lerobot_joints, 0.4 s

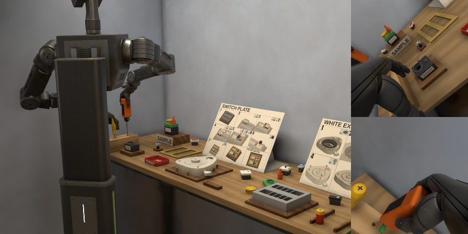R joints 75 10 -96 64 77 -39 6, 601 65 244, 0 0 -100, 61 79 0, 36, tips 13 15 104, 17 64 105, 3 64 105, -10 64 102, -23 59 92. L joints 20 43 -58 116 25 -54 24, 403 91 152, 0 0 -100, -77 64 0, 81, tips 13 11 103, 20 -89 104, 5 -90 105, -8 -34 55, -18 -33 50. Torso joints 939. Base. Camera -1764 -767 669, 96 22 -20, 22 -98 -3
{"right_j1.pos": 75.4, "right_j2.pos": 10.4, "right_j3.pos": -96.4, "right_j4.pos": 64.3, "right_j5.pos": 77.0, "right_j6.pos": -38.8, "right_j7.pos": 5.5, "right_grip.pos": 45, "right_thumb_x.pos": 13.4, "right_thumb_y.pos": 15.4, "right_thumb_z.pos": 104.3, "right_index_x.pos": 16.9, "right_index_y.pos": 64.0, "right_index_z.pos": 105.4, "right_middle_x.pos": 2.9, "right_middle_y.pos": 64.2, "right_middle_z.pos": 105.1, "right_ring_x.pos": -10.5, "right_ring_y.pos": 63.9, "right_ring_z.pos": 101.9, "right_little_x.pos": -23.5, "right_little_y.pos": 59.5, "right_little_z.pos": 91.7, "left_j1.pos": 20.3, "left_j2.pos": 43.2, "left_j3.pos": -58.1, "left_j4.pos": 116.4, "left_j5.pos": 24.9, "left_j6.pos": -54.3, "left_j7.pos": 24.3, "left_grip.pos": 100, "left_thumb_x.pos": 12.7, "left_thumb_y.pos": 10.6, "left_thumb_z.pos": 103.2, "left_index_x.pos": 19.8, "left_index_y.pos": -88.9, "left_index_z.pos": 104.3, "left_middle_x.pos": 5.3, "left_middle_y.pos": -89.5, "left_middle_z.pos": 105.3, "left_ring_x.pos": -8.3, "left_ring_y.pos": -33.8, "left_ring_z.pos": 55.3, "left_little_x.pos": -17.8, "left_little_y.pos": -32.9, "left_little_z.pos": 50.1, "t1.pos": 938.5, "forward.pos": 0.0, "left.pos": 0.0, "turn_left.pos": 0.0}

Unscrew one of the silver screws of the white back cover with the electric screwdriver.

{"right_j1.pos": 78.4, "right_j2.pos": 11.3, "right_j3.pos": -96.9, "right_j4.pos": 66.7, "right_j5.pos": 78.5, "right_j6.pos": -40.2, "right_j7.pos": 6.9, "right_grip.pos": 27, "right_thumb_x.pos": 15.9, "right_thumb_y.pos": 48.2, "right_thumb_z.pos": 92.5, "right_index_x.pos": 16.7, "right_index_y.pos": 43.4, "right_index_z.pos": 100.3, "right_middle_x.pos": 3.3, "right_middle_y.pos": 54.9, "right_middle_z.pos": 102.8, "right_ring_x.pos": -10.5, "right_ring_y.pos": 60.2, "right_ring_z.pos": 101.2, "right_little_x.pos": -23.4, "right_little_y.pos": 59.3, "right_little_z.pos": 91.7, "left_j1.pos": 20.3, "left_j2.pos": 43.1, "left_j3.pos": -58.1, "left_j4.pos": 116.4, "left_j5.pos": 24.8, "left_j6.pos": -54.3, "left_j7.pos": 24.3, "left_grip.pos": 100, "left_thumb_x.pos": 12.6, "left_thumb_y.pos": 10.3, "left_thumb_z.pos": 103.3, "left_index_x.pos": 19.9, "left_index_y.pos": -89.0, "left_index_z.pos": 104.3, "left_middle_x.pos": 5.4, "left_middle_y.pos": -89.5, "left_middle_z.pos": 105.3, "left_ring_x.pos": -8.3, "left_ring_y.pos": -33.4, "left_ring_z.pos": 55.0, "left_little_x.pos": -17.2, "left_little_y.pos": -32.8, "left_little_z.pos": 50.3, "t1.pos": 938.8, "forward.pos": 0.0, "left.pos": 0.0, "turn_left.pos": 0.0}
